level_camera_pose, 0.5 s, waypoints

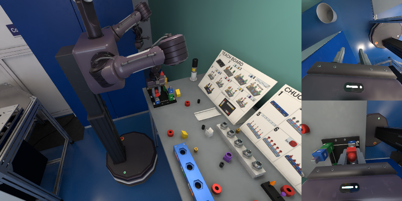R -27 605 749, 0 100 0, -97 0 -25, 27. L -157 565 1327, -1 100 0, -22 0 -98, 46. Base. Camera 707, -7 66 75, 99 11 0
R493651437500600500403500475027 L461641582499600500478500402046 B500500500

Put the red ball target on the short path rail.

R493653437500600500403500474000 L460641582499600500479499402046 B500501500
